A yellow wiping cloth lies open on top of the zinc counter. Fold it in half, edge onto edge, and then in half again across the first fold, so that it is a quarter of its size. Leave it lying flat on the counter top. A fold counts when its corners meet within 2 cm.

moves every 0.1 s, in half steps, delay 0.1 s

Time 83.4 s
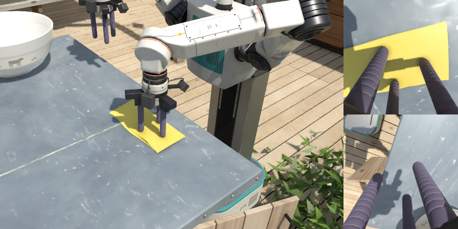C535 R439622533500600500531500405058e449558632 L489652441499600500564500424059e583571463

L582508424
L582506424
L582506424500502498500
L582506424
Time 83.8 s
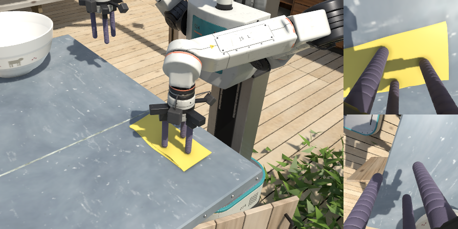C535 R439622533500600500531500405058e449558631 L506651425499600500564500423059e596575461

L582506424
L578506428
L574506432
L560506444
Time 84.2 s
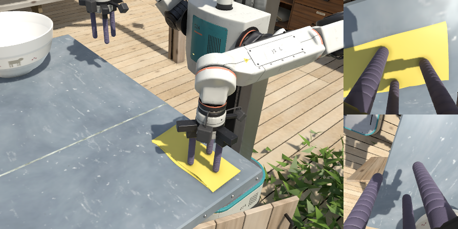C535 R439622533500600500531500405058e449558631 L523651408499600500564500423059e607580459

L544506460
L528506478
hold
hold
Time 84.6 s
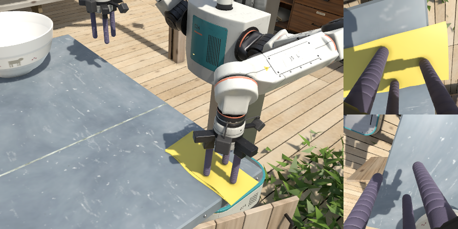C535 R439622533500600500531500405058e449558631 L530652401500600500564500423059e611583459

hold
L508472494502500502500
L514448486506500506508
L516450484514498512500
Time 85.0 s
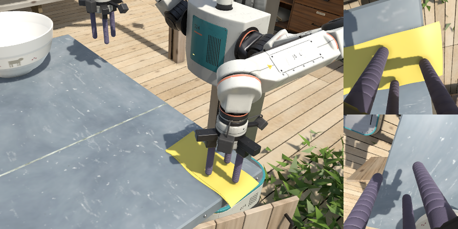C535 R439622533500600500531500405058e449558631 L532646399498600502564503423059e611582460

L516466486522498518514
L514478486524498520500
L512484488524500520504
L510486490524500520500e488528480
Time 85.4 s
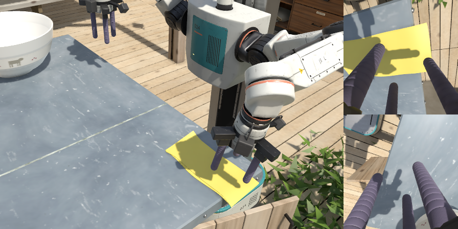C535 R439622533500600500531500405058e449558632 L535641396485597517563522426077e611585458

L510488490526498520500
L512490490526498522500
L512492490524500522500
L512498490524500520500
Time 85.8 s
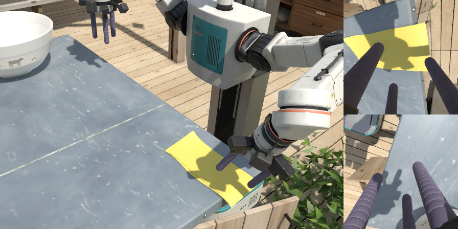C535 R439622533500600500531500405058e449558632 L538639392468587537557549434077e608592453

L510504490524500520503
L510510490524500520500
L512518490524500520500
L512522492524500520500
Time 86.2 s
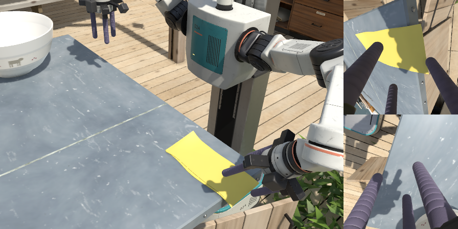C535 R439622533500600500531500405058e449558632 L540641389457575550549566443080e604597450

L510522494520500520500
L506514498512500512500
hold
hold
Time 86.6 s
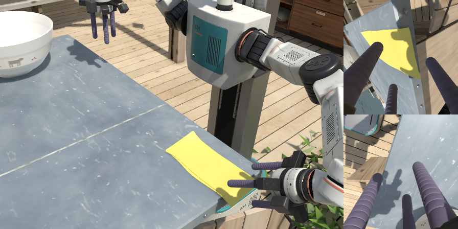C535 R439622533500600500531500405058e449558632 L542645387449563559541578453080e598606446

hold
hold
hold
L498498508
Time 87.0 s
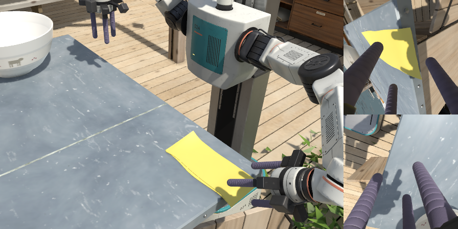C535 R439622533500600500531500405058e449558632 L541645387449563559541578452080e598606446

hold
L500498508
hold
hold
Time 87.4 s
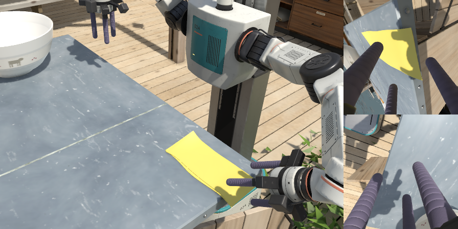C535 R439622533500600500531500405058e449558632 L541645388450563559541578452080e598606446

hold
L500516504506498506500
L498532506510498510500
L492538516
L480532528502500502500
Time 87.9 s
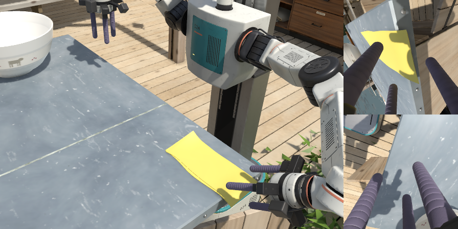C535 R439622533500600500531500405058e449558632 L541649388447559561539581456080e598609445

L474514536
L474498536
L484480524
L494468512500500500494
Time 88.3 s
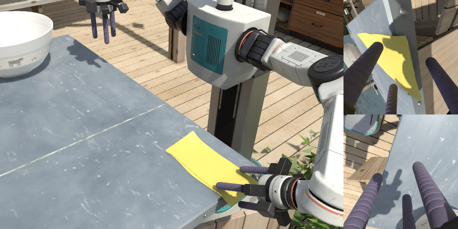C535 R439622533500600500531500405058e449558632 L536654394446557562538582457080e605607447

L500464504
L500464502500500500479
L498466506
L494468512500500502480
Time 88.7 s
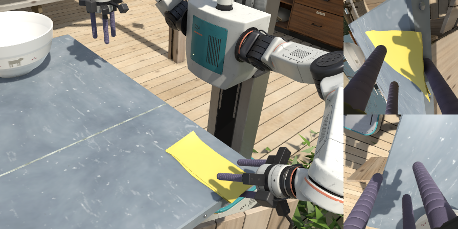C535 R439622533500600500531500405058e449558632 L535646394446558562538582457060e605604448

L494480514
L494494516500500500472
L500510506
L504514498502500500490
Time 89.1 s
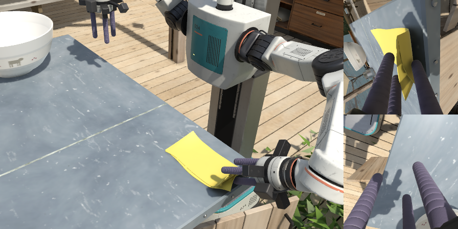C535 R439622534500600500531500405058e449558632 L534644396446558561538581456023e606603448

L504510498502500500485
L502502502
R500498506
L500494506498500500500
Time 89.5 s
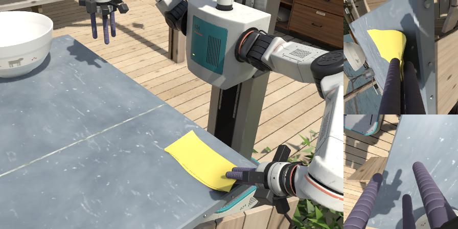C535 R439622533500600500531500405058e449558631 L535646395446557562538582457008e605604448

R500498504 L498486508490500494500
L494476512484500486500
L490468516478500482500e510464514
L488466516476500480500e506464514
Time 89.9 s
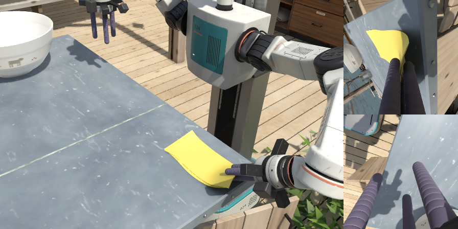C535 R439622533500600500531500405058e449558632 L534644396449564558542577452008e607601449

L490466516476500478500e500460516
L490466516474500476500e498456518
L488466518472500476500
L488468518472500476500
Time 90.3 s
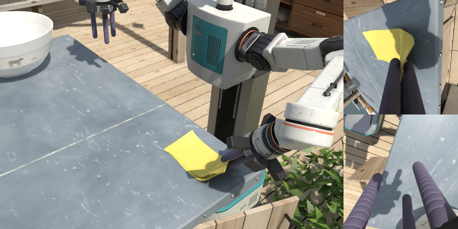C535 R439622533500600500531500405058e449558632 L531637399461581544553559439008e610592454

L488472518472500476500
L488474518472500476500
L488478518472500476500
L488480518472500476500
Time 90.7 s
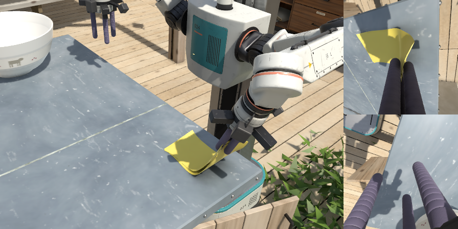C535 R439622533500600500531500405058e449558632 L528631403480595523563531428008e608579461

L488482518472500476500e474460522
L488484518472500476500e472464522
L486486518472500476500e468462524
L486486518472500476500e464460526
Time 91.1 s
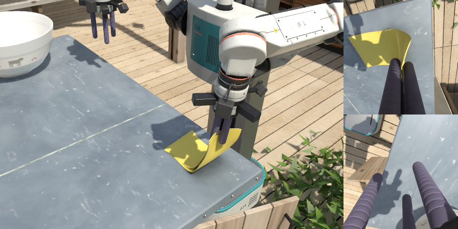C535 R439622533500600500531500405058e449558631 L525627406498600502566503425008e603570467

L486486520472500476500e462460526
L486488520472500476500e458462528
L486488520472500476500e454464530
L488490520474500478500
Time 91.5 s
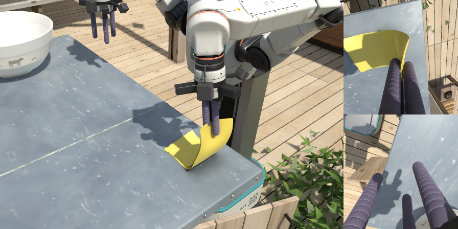C535 R439622533500600500531500405058e449558631 L522625409514598483564478427008e598563471

L492494514484500486500
hold
hold
hold
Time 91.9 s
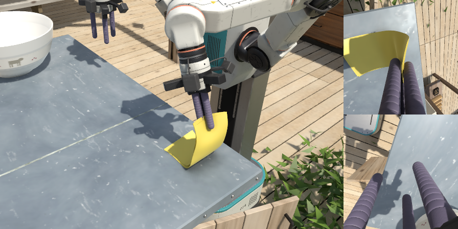C535 R439622533500600500531500405058e449558631 L520624412525592471561462431008e592558476

hold
hold
L500496502
hold
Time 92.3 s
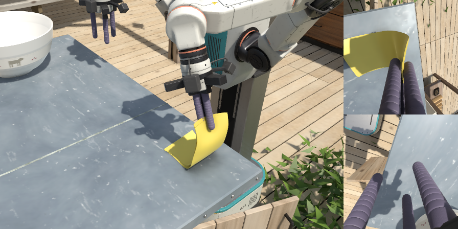C535 R439622533500600500531500405058e449558631 L521625412525593472561462430008e592559476

L500496502
hold
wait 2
L494498512494500494500
L486498522488502490500
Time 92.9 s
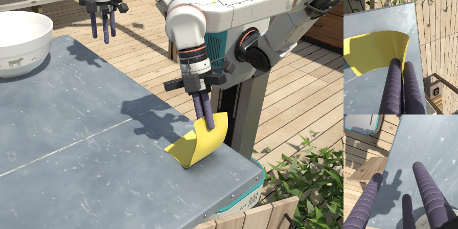C535 R439622533500600500531500405058e449558631 L520624411525593472561462430008e592559476

L480502528484502488500
L478504530484500488500
L478510530484500486500e450486518
L478516530484500486500
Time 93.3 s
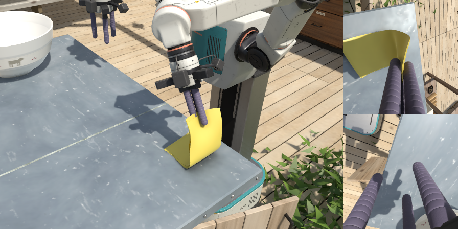C535 R439622533500600500531500405058e449558631 L516625417534586460556448435008e582553482

L478522530484500486500
L478526532486500486500
L480532526488500488500
L484538520490500492500e454506504
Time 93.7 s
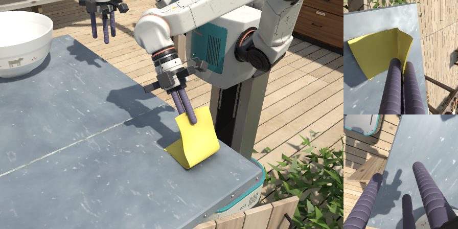C535 R439622533500600500531500405058e449558631 L511630423542577452550436442008e573551487

L492540514492500496500e466510496
L498542508e474512492
L500540504e480512488
L500536502500502500500e484512486
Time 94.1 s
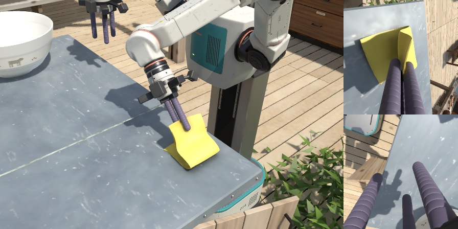C535 R439622533500600500531500405058e449558631 L509639426545572448547431446008e565552487

L502530502e486512486
L502524502e488512488
L502514502e490508492
Le492506494
